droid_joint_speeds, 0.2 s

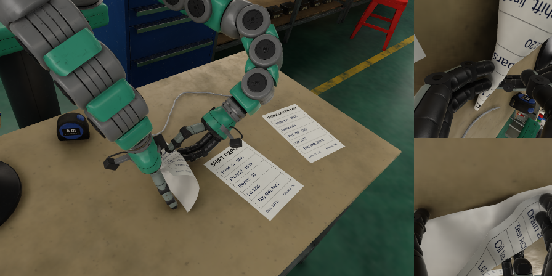R joints 20 21 -19 12 42 19 -160, 786 -48 17, 14 35 -92, -90 43 3, 126, tips 0 -73 146, 12 72 146, -12 72 147. L joints 0 30 4 1 45 35 69, 777 29 29, -24 -71 -66, -20 -63 75, 33, tips 0 54 145, 12 4 141, -12 3 142. Camera 1099 -372 602, -39 60 -70, 74 66 14

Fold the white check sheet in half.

[0.00, 0.00, 0.00, 0.00, 0.00, 0.00, 0.00, 0.02, 0.000, 0.000, 0.000, 0.000, 0.000, 0.000, 0.000, 0.000, 0.000, 0.03, -0.03, 0.02, 0.03, -0.03, 0.00, -0.07, 0.74, 0.000, 0.000, 0.000, 0.000, 0.000, 0.000, 0.000, 0.000, 0.000]
